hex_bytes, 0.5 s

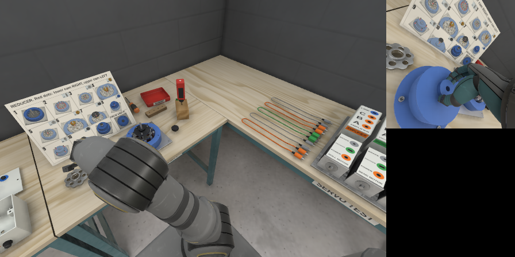R -349 574 386, 0 100 0, -32 0 95, 35, tips 13 15 105, 20 63 105, 6 64 105. Base. Camera 670, 0 71 70, 100 0 0

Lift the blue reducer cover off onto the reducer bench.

80D7FB9087FB80780ABFB800800800800800800800800800800800800
